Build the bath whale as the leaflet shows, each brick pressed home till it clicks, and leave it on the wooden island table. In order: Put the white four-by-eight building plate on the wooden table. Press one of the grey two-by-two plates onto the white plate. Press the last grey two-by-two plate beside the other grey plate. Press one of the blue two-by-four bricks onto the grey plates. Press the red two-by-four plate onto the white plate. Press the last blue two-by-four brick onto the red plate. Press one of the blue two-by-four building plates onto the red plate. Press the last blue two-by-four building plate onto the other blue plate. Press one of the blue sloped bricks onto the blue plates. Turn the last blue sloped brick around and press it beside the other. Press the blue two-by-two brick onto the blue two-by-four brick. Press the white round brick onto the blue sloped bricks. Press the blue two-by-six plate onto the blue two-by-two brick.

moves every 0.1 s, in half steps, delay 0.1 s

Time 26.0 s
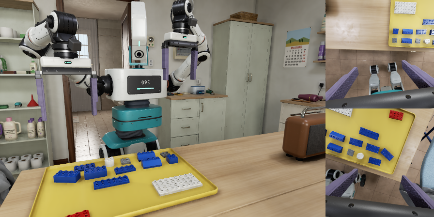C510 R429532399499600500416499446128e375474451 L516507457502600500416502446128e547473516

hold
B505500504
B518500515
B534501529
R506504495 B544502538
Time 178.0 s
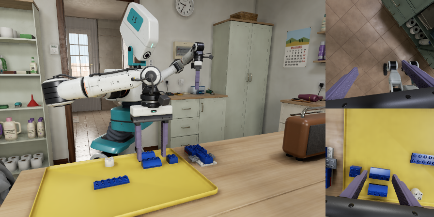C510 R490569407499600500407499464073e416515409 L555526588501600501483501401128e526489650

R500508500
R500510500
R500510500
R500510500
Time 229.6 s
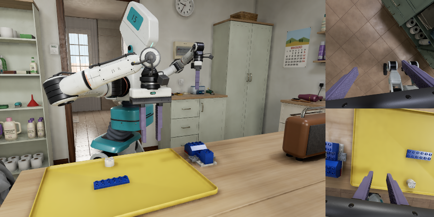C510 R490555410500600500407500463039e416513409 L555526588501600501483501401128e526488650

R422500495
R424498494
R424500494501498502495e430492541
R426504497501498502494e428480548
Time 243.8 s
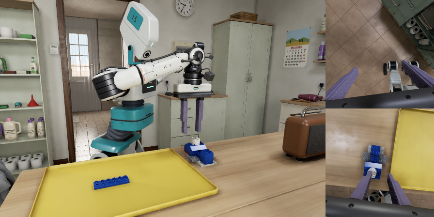C510 R524552426500600500406500465052e457509408 L555526588501600501483501401128e526488650

R444500456500498500505
R445500455
R445500455498500501505
R445500455
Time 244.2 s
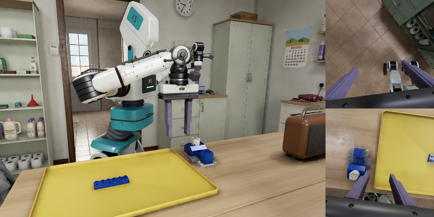C510 R512552416500600500407500464062e442511406 L555526588501600501483501401128e526488650

R445502455500500500506
R444502456
R442500457500500503506
R442498457
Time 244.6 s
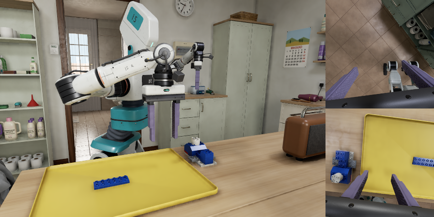C510 R501552407500600500407501464068e429512406 L555526588501600501483501401128e526488650

R443500454500500500505
R443500454
R444500456500498500505
R444500456
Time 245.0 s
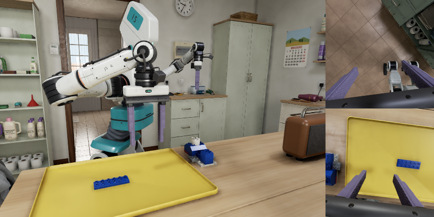C510 R486552396500600501407500464084e418513408 L555526588501600501483501401128e526488650

R444500456498500501506
R444500456e468508512
R444502456498500501505
R447508456
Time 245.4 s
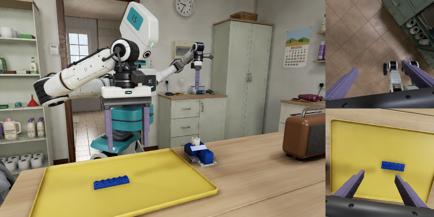C510 R473552386500600500407500463095e409515411 L555526588501600501483501401128e526488650

R451518461500500500505
R465536475e475510514 Le501500502
R482552489
R495554497
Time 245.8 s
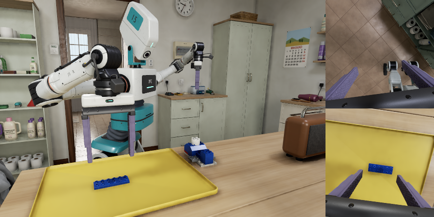C510 R465556380500600501407500463100e402516414 L555526588501600501483501401128e526488650

R497546500
R500532500
R503522500
hold
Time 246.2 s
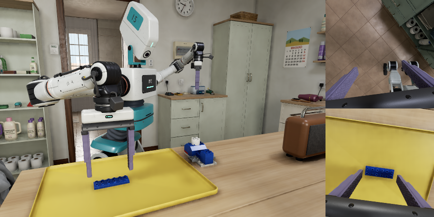C510 R464567379500600500407500463100e399516416 L555526588501600501483501401128e526488650

hold
R500500500
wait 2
R500502500
R500506500
